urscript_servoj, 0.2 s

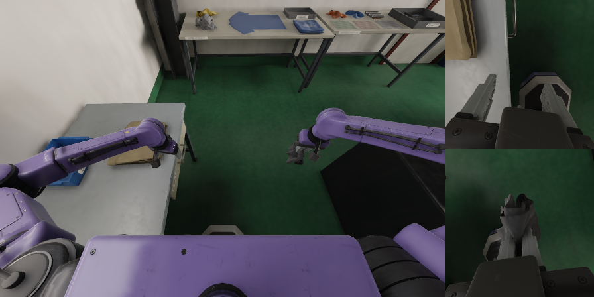R joints 141 64 22 118 -70 -68 74, 466 -338 997, 16 -3 -99, -19 -98 0, 12. L joints 76 64 88 118 -84 -89 73, 470 238 951, 17 0 -99, -18 -98 -3, 70. Torso joints 840. Base. Head 0 57. Camera 124 0 1542, 54 0 -84, 0 -100 0
servoj([2.4693, 1.1203, 0.3875, 2.0669, -1.2279, -1.1917, 1.2831]) # right
rq_move(221) # right
servoj([1.3324, 1.1121, 1.5424, 2.0579, -1.4669, -1.5585, 1.2658]) # left
rq_move(64) # left
set_torso([0.840])
set_base([0.000, 0.000, 0.0000])
set_head([0.0003, 1.0000])

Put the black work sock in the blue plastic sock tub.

servoj([2.4747, 1.1223, 0.3842, 2.0716, -1.2308, -1.1936, 1.2935]) # right
rq_move(238) # right
servoj([1.3323, 1.1153, 1.5424, 2.0625, -1.4689, -1.5579, 1.2672]) # left
set_base([0.002, 0.000, 0.0016])
